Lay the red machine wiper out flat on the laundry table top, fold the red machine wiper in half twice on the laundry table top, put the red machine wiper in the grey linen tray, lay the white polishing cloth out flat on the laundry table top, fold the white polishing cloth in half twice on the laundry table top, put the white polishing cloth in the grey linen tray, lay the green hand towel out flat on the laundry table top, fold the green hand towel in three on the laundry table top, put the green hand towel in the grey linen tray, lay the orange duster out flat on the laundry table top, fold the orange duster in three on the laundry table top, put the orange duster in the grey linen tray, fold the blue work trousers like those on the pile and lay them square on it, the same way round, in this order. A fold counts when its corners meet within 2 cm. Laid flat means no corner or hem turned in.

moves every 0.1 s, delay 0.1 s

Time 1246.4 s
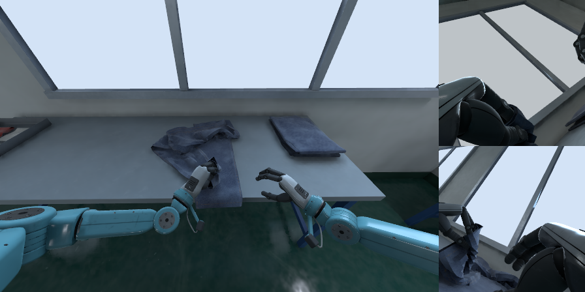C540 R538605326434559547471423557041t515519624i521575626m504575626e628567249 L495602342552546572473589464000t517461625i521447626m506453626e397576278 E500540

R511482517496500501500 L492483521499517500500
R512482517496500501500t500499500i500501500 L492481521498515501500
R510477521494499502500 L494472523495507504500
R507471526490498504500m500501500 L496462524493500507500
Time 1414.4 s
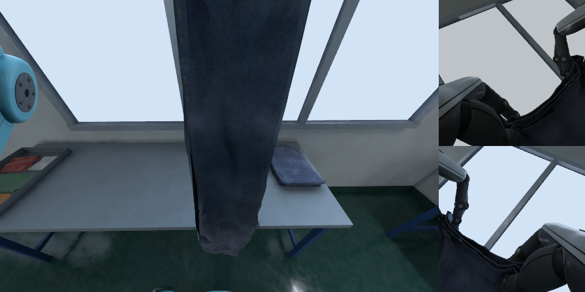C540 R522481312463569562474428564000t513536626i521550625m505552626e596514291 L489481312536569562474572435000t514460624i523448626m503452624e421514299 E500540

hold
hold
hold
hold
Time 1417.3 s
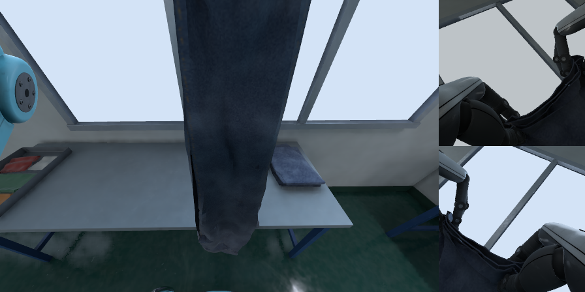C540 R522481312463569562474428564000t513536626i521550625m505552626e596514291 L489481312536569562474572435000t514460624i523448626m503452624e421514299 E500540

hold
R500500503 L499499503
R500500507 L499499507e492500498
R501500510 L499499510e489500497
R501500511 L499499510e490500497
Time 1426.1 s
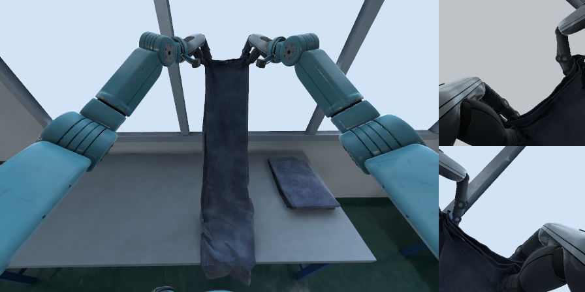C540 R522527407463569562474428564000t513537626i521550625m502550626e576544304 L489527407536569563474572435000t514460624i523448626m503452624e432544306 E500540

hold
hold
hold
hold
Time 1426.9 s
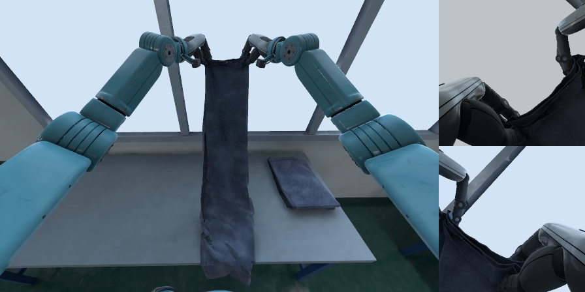C540 R522527407463569562474428564000t513537626i521550625m502550626e576544305 L489527407536569563474572435000t514460624i523448626m503452624e432544306 E500540

hold
hold
hold
R499508501501500500500 L500507501501500500500
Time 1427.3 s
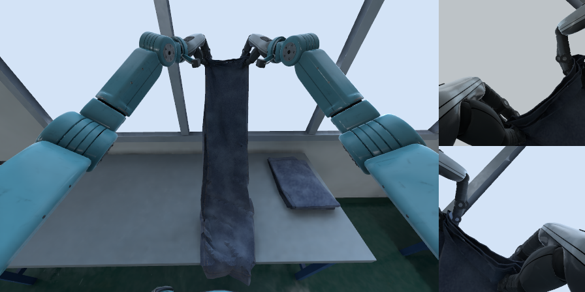C540 R522527407463569562474428564000t513537626i521550625m502550626e576544305 L489527407536569563474572435000t514460624i523448626m503452624e432544306 E500540

R499516502502501501500 L500516503502499499500
R499520504502501501500t505532486i497480491m503491495 L500521504502499499500
R500520504503501501500t505529489i498483493m503492496 L500520504503499499500
R500520504503501501500t505531487i497481491m502491495 L500520503503499499500
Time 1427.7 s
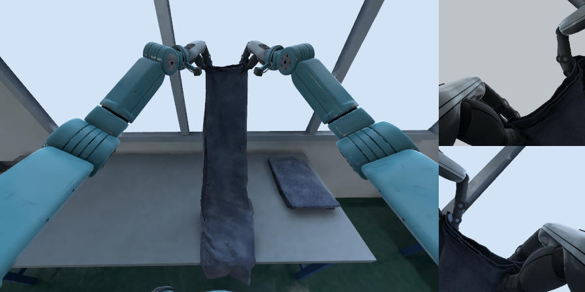C540 R522532408463568564475427563000t513537626i522550626m503551626e576548304 L489532408536568564475573437000t514460624i523448626m503452624e432548305 E500540

R500520504502502501500t505530488i497483492 L500520503502498499500
R500518504502502501500t504527490i498485493m500492496 L500520503502498499500
R500518504502501500500t504529488i497483492m501491495 L501520504502499500500
R500518505503501500500t504522493i498488495m501494497 L500519506502499500500
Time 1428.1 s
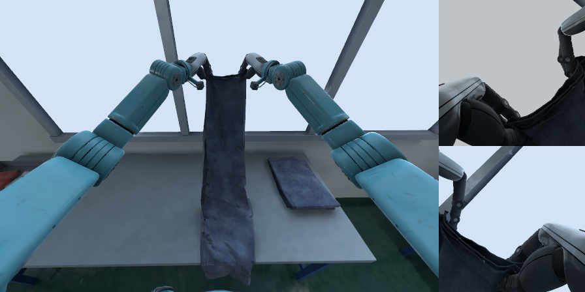C540 R522542410464565567478424561000t513537626i522550626m504551626e576556303 L489542410536564568478576439000t514460624i523448626m503452624e433556304 E500540

R500519506503501501500t504523492i498486495m501493497 L500519507502499499500
R501520507502502501500t503522493i498487495m500493497 L500519507503498499500
R501520507502502501500t503521493i498488495m500494497 L500520507503498499500
R500519507503502501500t504522493i499487495m501494497 L500519507
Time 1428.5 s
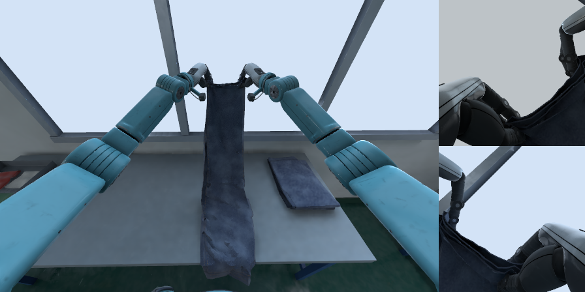C540 R522549412464562570479422559000t513536626i521550626m504551626e574559303 L489549412535562570480578441000t514460624i523448626m503452624e435559304 E500540

R500518506t503521493i498488495m501494497 L500518507502499500500
R500511504501501500500 L500511504502499500500
Rt504522493i499487495 L500504501
Rt504525491i499485494m500493496
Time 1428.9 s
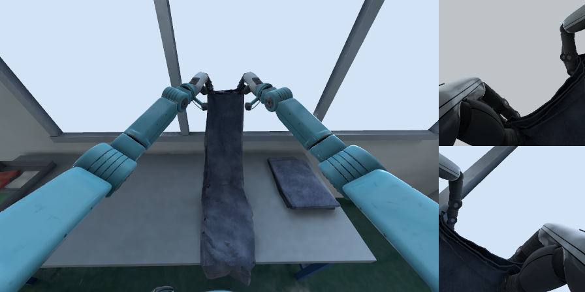C540 R522556415465560572481420558000t513536626i520551626m504551626e571562302 L489556415534560572481580443000t514460624i523448626m503452624e437562303 E500540

Rt505528489i499483492m501492495
Rt505531488i499481492m501491495
R500500500t506533486i501479491m501490495
Rt506536484i498477489m501489494
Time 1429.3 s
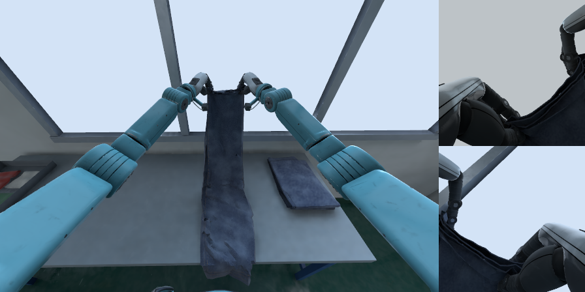C540 R522556415465560572481420558000t513537626i520551626m504551626e571562302 L489556415534560572481580443000t514460624i523448626m503452624e437562303 E500540

Ri496479490 L499499499
hold
L499499500
L500499500
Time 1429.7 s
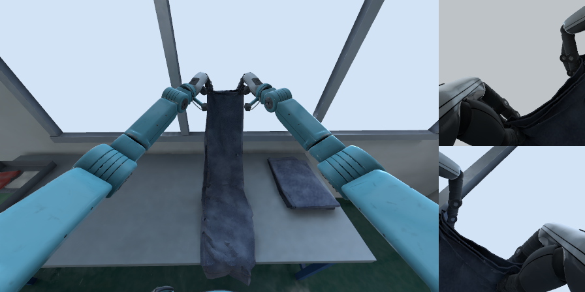C540 R522556415465560572481420558000t514536626i522549625m507551626e571562302 L488556415534560572481580443000t514460624i523448626m503452624e437562303 E500540

hold
hold
hold
hold
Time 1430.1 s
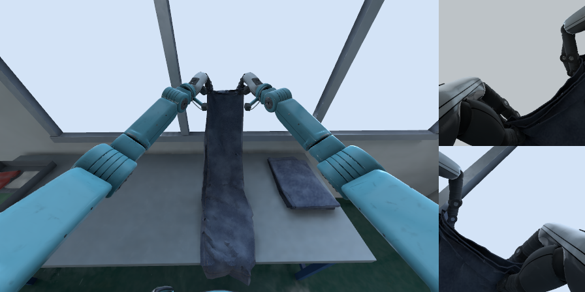C540 R522556415465560572481420558000t514536626i522549625m507551626e571562302 L488556415534560572481580443000t514460624i523448626m503452624e437562303 E500540

hold
L500500500
R501504500e501505500 L500505500e501505500
R500511500e500514500 L500512500e502515500
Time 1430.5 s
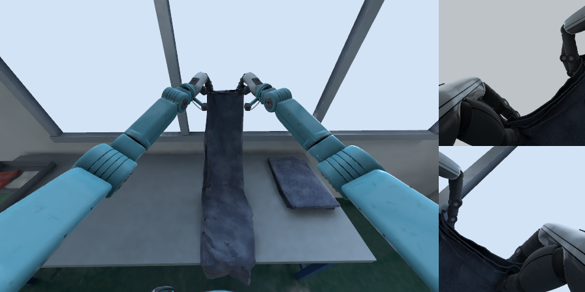C540 R522556415465560572481420558000t514536626i522549625m507551626e571562302 L488556415534560572481580443000t514460624i523448626m503452624e437562303 E500540

R500520500t504532486i496482491m498490494e499524501 L500521501e502524501
R500525500t503525491i497487494m498493496e499529501 L500526501e502529501
R500528500t503520493i497489495m498494497e499530500 L500528500e502530500
R500524500e499527500 L500524500e501527500
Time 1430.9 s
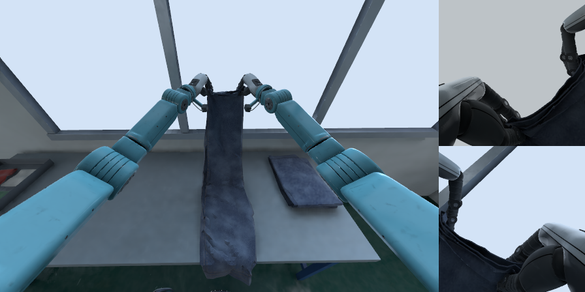C540 R522557414465560572481420558000t513537626i522550626m505551626e571564302 L489557415534560572481580443000t514460624i523448626m503452624e438563302 E500540

R500520500e499525501 L500520500e501525501
R500519500t504522493i500486495m501493497e500525502 L499519500e500525501
R500520500t504520493i500487495m501494497e500526501 L500521500e500526501
R501520500e500527501 L500521500e501527501
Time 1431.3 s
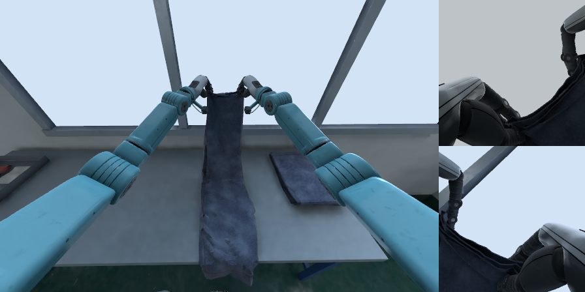C540 R522558413465560572481420558000t513537626i522551626m504551626e571568300 L488558413534560572481580443000t514460624i523448626m503452624e438568301 E500540

R500520499e500527501 L500520499e501527501
R500517499e500526502 L500517499e501526502
R500512499e499523503 L500511499e501524503
R500504499e499514502
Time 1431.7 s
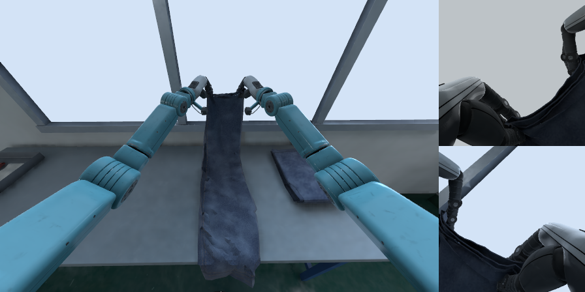C540 R522557411465560572481420557000t514536626i523550626m504551626e570570299 L488557411534560572481580443000t514460624i523448626m503452624e439570300 E500540

Rt503522493i497487495m500493497
R500497499501500500500
R500501499t503521493i496489495m500494497
hold
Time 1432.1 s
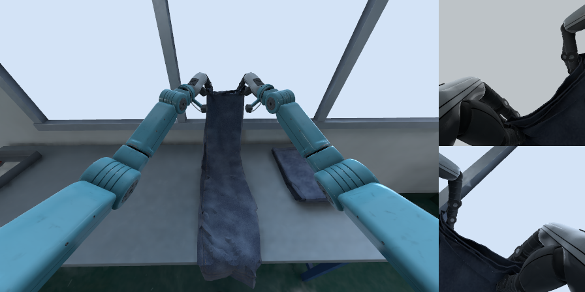C540 R522555410465560572482420557000t514536626i525549625m504551626e570569299 L488555410534560573481580443000t514460624i523448626m503452624e439568300 E500540

hold
hold
L500500499
hold
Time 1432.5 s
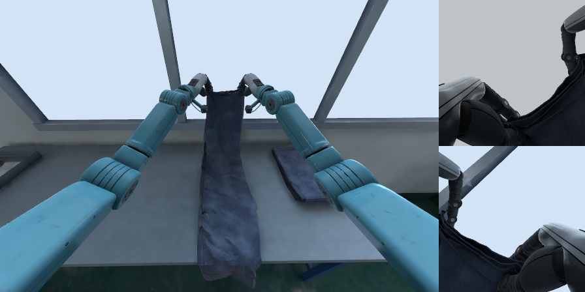C540 R522556410465560572481420557000t512537626i521551626m503551626e570569299 L488555410534560572481580443000t514460624i523448626m503452624e439568300 E500540

hold
hold
hold
hold
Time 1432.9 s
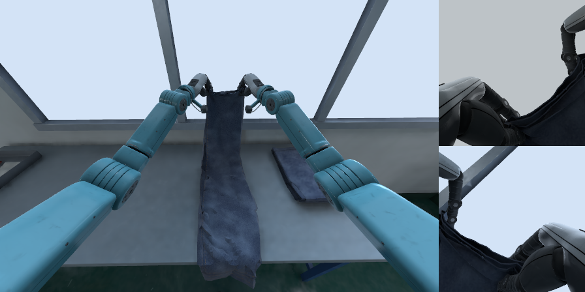C540 R522556410465560572481420557000t512537626i521551626m503551626e570569299 L488555410534560572481580443000t514460624i523448626m503452624e439569300 E500540

hold
hold
hold
hold
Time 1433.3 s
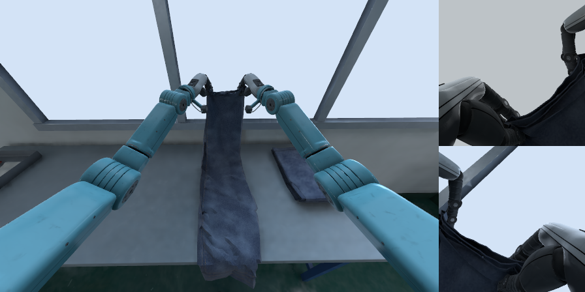C540 R522556410465560572481420557000t512537626i521551626m503551626e570569299 L488555410534560572481580443000t514460624i523448626m503452624e439569300 E500540

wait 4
R500500506501500500500 L500500506501500499500
R500500513502500501500 L500500512502500499500
R500500516503499501500t504522493i499486495m501493497 L501500515503500499500
R500501515503499501500t504524491i498485493m501492496 L500501515503500499500
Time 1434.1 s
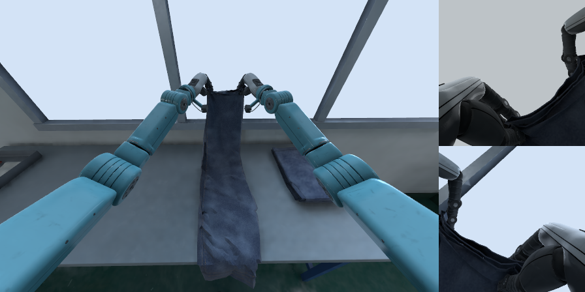C540 R522556414465558573482419556000t513537626i521551626m503551626e569566300 L489556414535558573482581444000t514460624i523448626m503452624e440566301 E500540

R500500511t505527490i497483493 L501501511
R499499508502500501500t504530488i494483492m501491495 L500500507
R498499506t505532486i494482491m501490494 L501501505501500499500
R495502505t506535484i496479490m501489494e497478504 L504502505
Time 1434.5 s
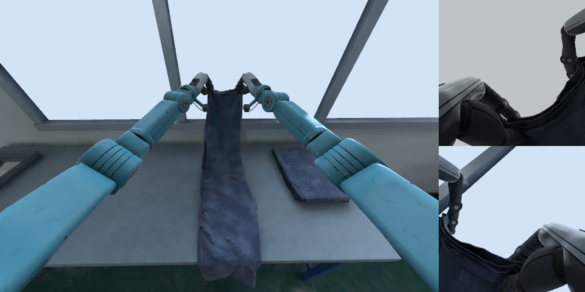C540 R522556418464555575482417553000t513537626i523550626m503551626e568558303 L489556418535556575483583446000t514460624i523448626m503452624e442558303 E500540

R497502505t506532487i496481491m502490495e497473504 L503502505501500500500
R507498506501501500500t507535484i497478489m503489494e498475503 L497499505501500500500e503481503
R509497504m502489494 L495498504
Rt506535484i496479490
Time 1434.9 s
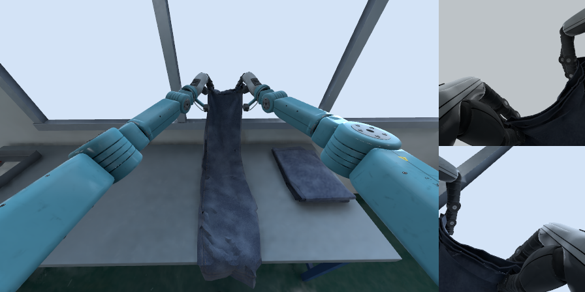C540 R522556421464554576483416552000t513537626i522550625m507551626e567548304 L489556420536555576483584448000t514460624i523448626m503452624e443552304 E500540

R500501499t506534485i497480490m499489494 L500501499500500500500
L500500500
Rt506535484i497479489
hold
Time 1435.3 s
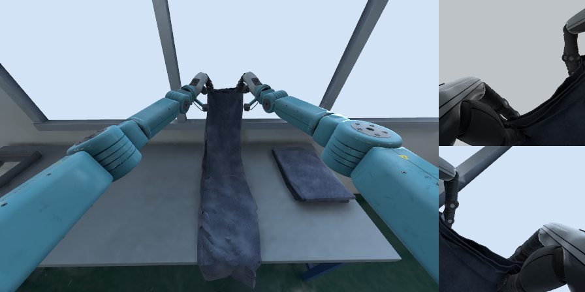C540 R522556421464555576483416552000t513537626i522550626m505551626e567547305 L489556420536554576484584448000t514460624i523448626m503452624e443550304 E500540

Rt506533485i497479490
hold
Rt506535484i497478489
Rt506533486i497480490
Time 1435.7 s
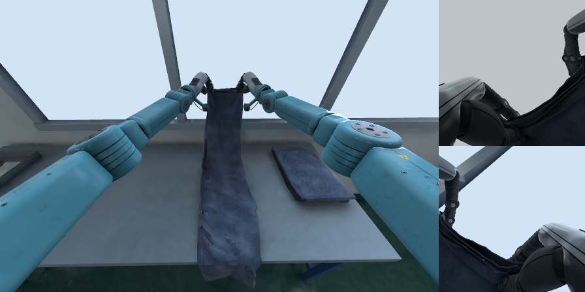C540 R522556421464555576483416552000t512537626i522550625m505551626e568547305 L489556420536554576484584448000t514460624i523448626m503452624e443550304 E500540

Rt506534485
R500500500t506535484i497479489 L500501500
R500505500e500507500 L500505500e500507500
R500512501e502520501 L500511500e498519501
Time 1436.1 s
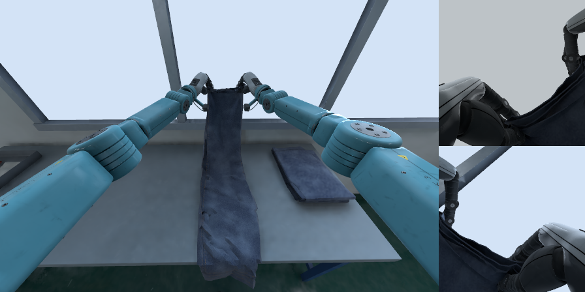C540 R522556421464554576483416552000t513538626i522550626m506551626e567547305 L489556420536554576484584448000t514460624i523448626m503452624e443550304 E500540

R500521501t506532487i497480491e504533502 L500520501e496531502
R500526501t504524491i498485494m499492496e505539502 L500526501e496537502
R501528501t504519494i498488495m499494497e504538502 L500528501e497537502
R501525500e503537502 L500526500e497536502
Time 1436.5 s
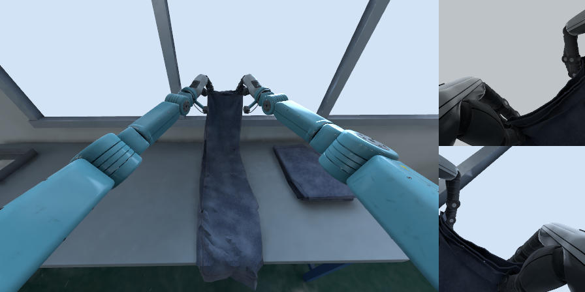C540 R522558419464555576483417552000t511537626i520550626m504551626e569551303 L489558419536555576483583447000t514460624i523448626m503452624e442553303 E500540

R500522500500500500500e503536502 L500522500e497534502
R500520500e503535502 L500520500e497534502
R500520500e503535502 L499521500e498534502
R500520499e502535502 L499520500e498534502
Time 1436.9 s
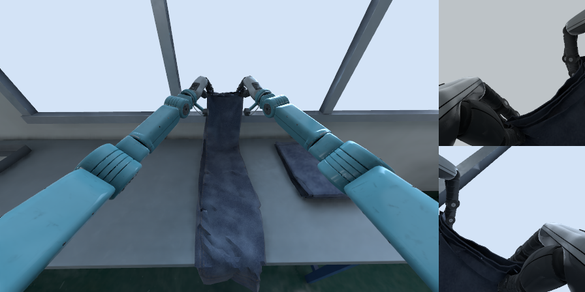C540 R523559417464555575483417553000t512537626i521551626m504551626e570557301 L489559416536555576483584448000t514460624i523448626m503452624e441559301 E500540

R500519499e502534502 L500520500e499533502
R500519499e502534502 L500519499e499533502
R500514499e501532502 L500515499e499532502
R500508499e501525502 L500508499e499525503
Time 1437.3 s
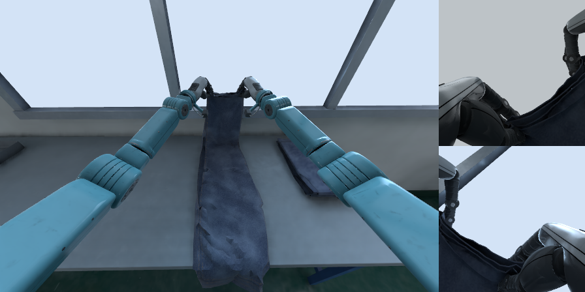C540 R523558413464555575483417553000t512537626i521551626m504551626e571563299 L489558413536555576483584448000t514460624i523448626m503452624e441564299 E500540

R500500499 L500500499e500511501
R500498499501500500500 Li496522490e500502500
Rt505522493i499487495m501493497
Rt505520493i499488495
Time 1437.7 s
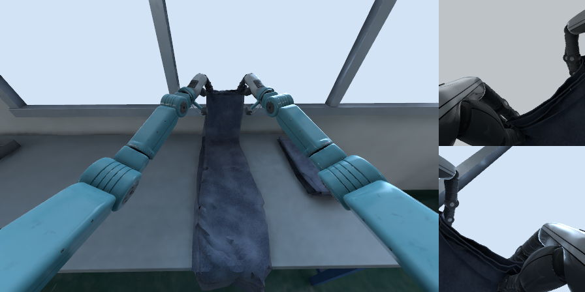C540 R523555412464554576483416552000t512537626i521551626m504551626e571565298 L489555411536554576484584448000t513460624i522448626m503452624e440567298 E500540

hold
hold
hold
hold
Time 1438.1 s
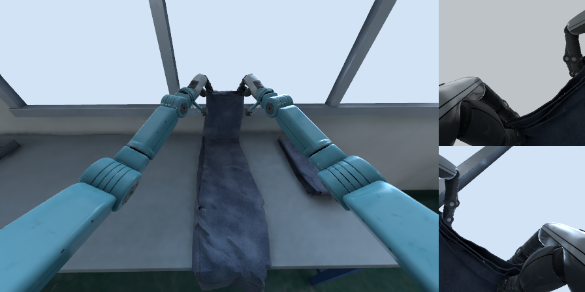C540 R523555412464554576483416552000t512535626i521549625m505551626e571566298 L489555411536554576483584448000t513461624i522449626m503452624e440567298 E500540

hold
hold
hold
hold
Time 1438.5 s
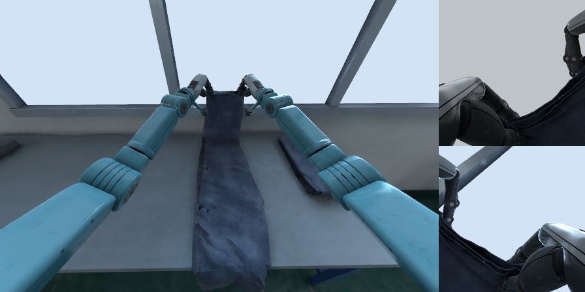C540 R523555412464554576483416552000t512535626i521549625m505551626e571566298 L489555411536554576483584448000t513461624i522449626m503452624e440567298 E500540

hold
hold
hold
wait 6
R499505503500499500500 L500506502500499500500
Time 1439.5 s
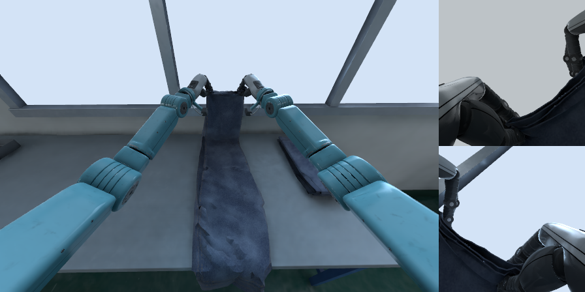C540 R523556412464554576483416552000t512535626i521549625m505551626e571566298 L489555411536554576483584448000t513461624i522449626m503452624e440567298 E500540

R497511506 L500511505
R498513507500499500500 L500514507500499501500
R497512505 L501512505
R500509494500499501500t505523492i499489495 L503511494500499500500
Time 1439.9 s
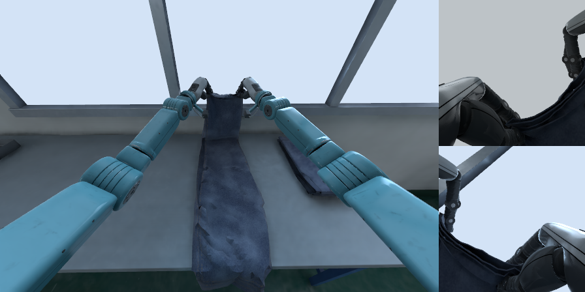C540 R522560414463555575482416552000t512535626i521549625m505551626e570561299 L488560413534555577484584448000t513461624i522449626m503452624e442566298 E500540

R501508483500498501500t504522494 L504510482500498500500
R505508478t504522493i498490496 L502509476
R504507477 L501507476
R503509476500499500500 L500509476500499500500e500528482
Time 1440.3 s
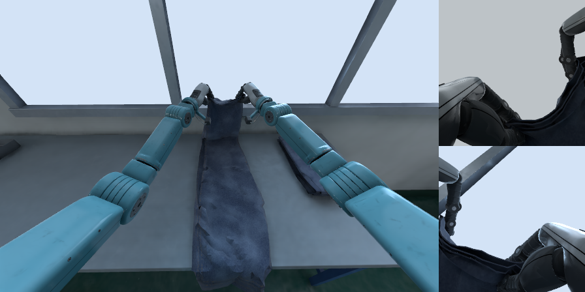C540 R522563409462554575482416552000t512536626i523550626m505551627e573570296 L490563407533555577484584447000t513461624i522449626m503452624e444577294 E500540

R503511476 L501510475e498526482
R504512476499499499500 L503511475499499500500e499524482
R504512476499499499500i499488495 L503511476e501522482
R503511476t505522493i499487495e505522482 L503512476499499500500e500521482
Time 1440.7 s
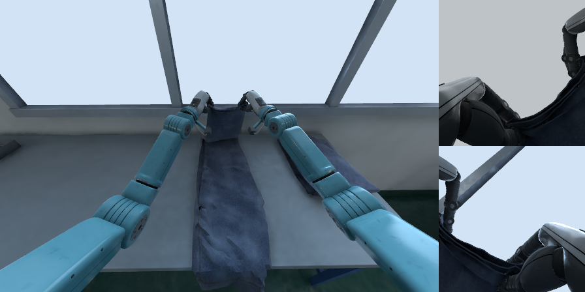C540 R524568399461555574481417552000t512536626i521550626m505551626e576582289 L490568397532555577485583447000t513461624i522449626m503452624e444588286 E500540

R503511476499499500500t505520493i499488495e505521481 L503513475e497520481
R503515476 L503516475499499500500e499520480
R503518476499499500500 L504519475e502520478
R502521477 L504521476499499500500e503519476
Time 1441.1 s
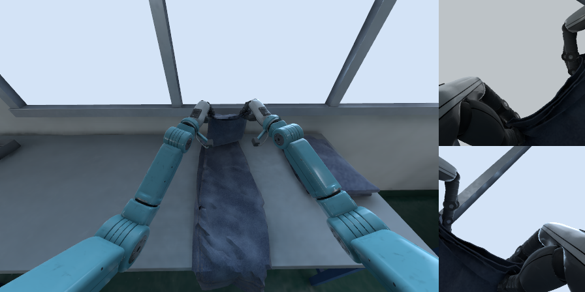C540 R525574387461556573480417553000t512536626i522550626m505551626e580593278 L491574385531556577486583445000t513461624i522449626m503452624e444599275 E500540

R502520477500499500500 L503521477e499517477
R502521477499499500500 L503521477e497515478
R502521477499499499500 L503522477499499501500e499515477
R502523480 L503523479
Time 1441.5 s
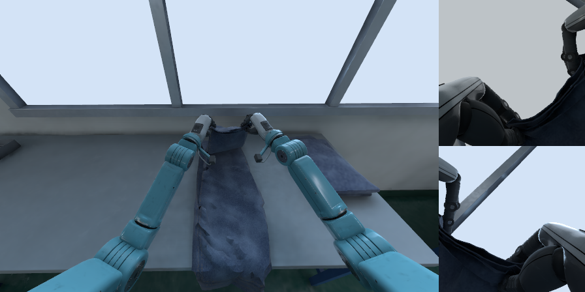C540 R526583377460557572479418553000t512536626i522550626m505551626e582600269 L493583375530557577486582445000t513461624i522449626m503452624e443606266 E500540

R503525482499499500500 L503525481
R503527483499499500500 L502526482499499500500e500511478
R502527483499498500500 L502527482e499510478
R501527482 L502526482499499500500e500509477
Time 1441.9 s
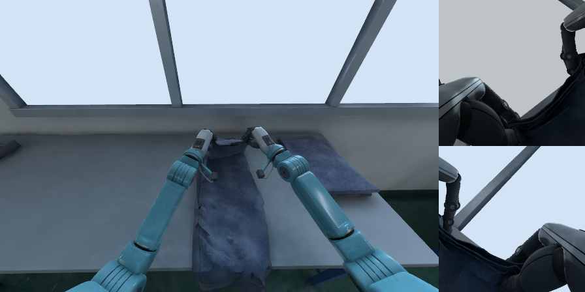C540 R527593369459558571478419554000t512536626i522550626m505551626e585604260 L494594367528558576487581443000t513461624i522449626m503452624e444611256 E500540

R501526482499499500500 L503526483e501507478
R501523486 L503523486e501506482
R501520491499499499500 L501520489499499500500e500504486
R501519493 L500518492e500503489
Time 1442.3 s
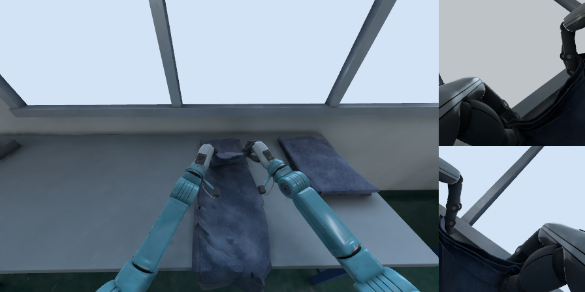C540 R528603363458558570477419554000t512536626i522550626m505551626e587606254 L495604361528558576487581443000t513461624i522449626m503452624e444613248 E500540

R501518493 L500517492
R501518492 L501518492499500501500
R501517492499499500500 L501517492e502503490
R501517493 L501518492499499500500e501502490
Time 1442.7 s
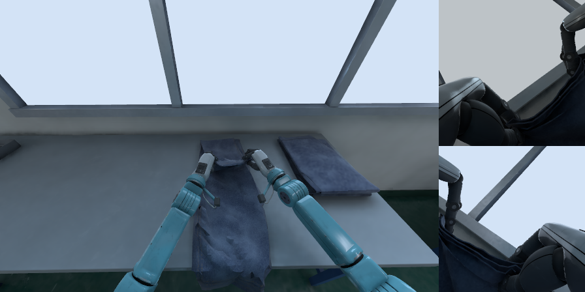C540 R528610360458559569477420555000t512536626i522550626m505551626e588607251 L495611358527559576487580442000t513461624i522449626m503452624e445614244 E500540

R500516494 L501517493e502502490
R499511495 L501510495
hold
R500500500
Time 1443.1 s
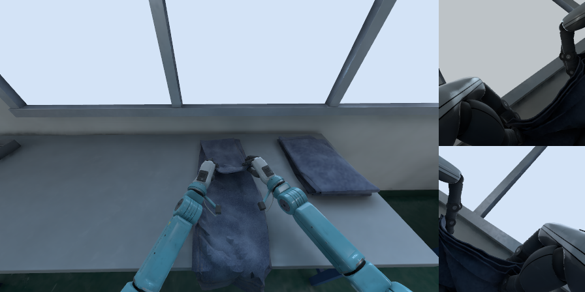C540 R528617357458560568476420555000t512536626i522550626m505551626e589607249 L495617355526560576488580441000t513461624i522449626m503452624e446615241 E500540

hold
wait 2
Le496500502
Le489499506
Le483499509
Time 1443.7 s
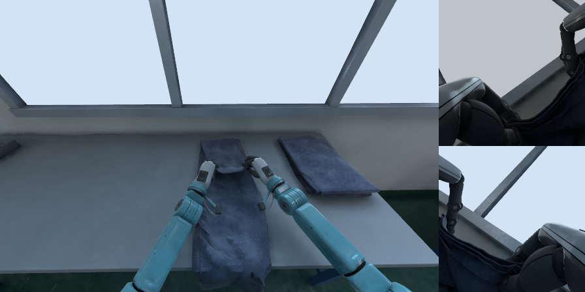C540 R528617357458560568476420555000t512536626i522550626m505551626e589607249 L495617355526560576488580441000t513461624i522449626m503452624e445615241 E500540

Le479498512
Le477497514
Le475494517
R500502498 L500502497e480495512
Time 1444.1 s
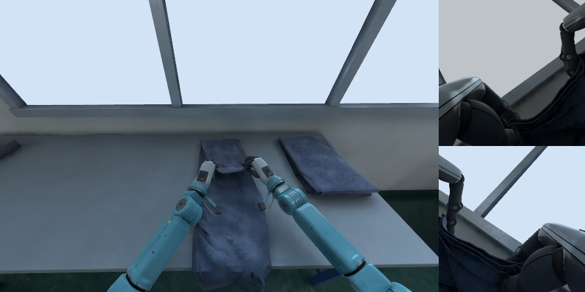C540 R528617357458560568476420555000t512536626i522550626m505551626e589607249 L495617355526560576488580441000t513461624i522449626m503452624e435613247 E500540

R500504496 L500505493501500500500e489499501
R500506494501500500500 L501507490e496502493
R500506493502500500500 L501508490501500500500e498502491
R500507493502500501500 L500507490502500500500e498502491
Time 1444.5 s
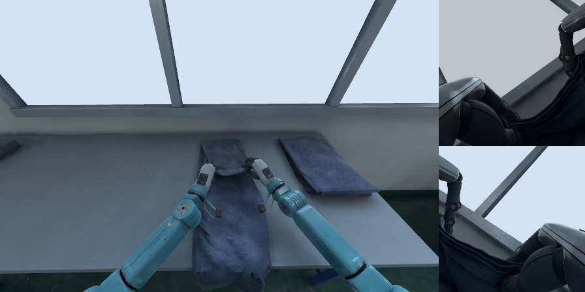C540 R528618356458559569476420555000t512536626i522550626m505551626e589608247 L495619352526559576488580442000t513461624i522449626m503452624e432613247 E500540

R500507494 L500508489e497502491
R500508495 L500508491501500500500e496501493
R500508496 L500508493e496500496
R500508497 L500509493e495500498
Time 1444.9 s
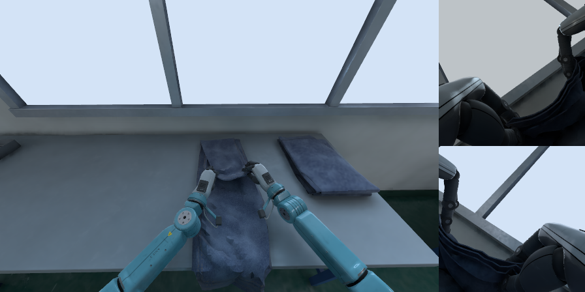C540 R528621353457558570477418553000t512536626i522550626m505551626e589608245 L495622348526557578488582444000t513461624i522449626m503452624e431614244 E500540

R500508497 L499510493e494500499
R500508496 L499509494e495500498
R499508496 L499509494
R499507497 L499506496
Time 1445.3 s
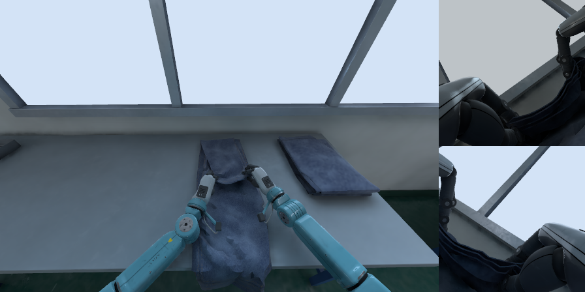C540 R528624352457558570477418553000t512536626i522550626m505551626e589609244 L495625345526557578488582444000t513461624i522449626m503452624e429614243 E500540

hold
hold
L500500499
hold
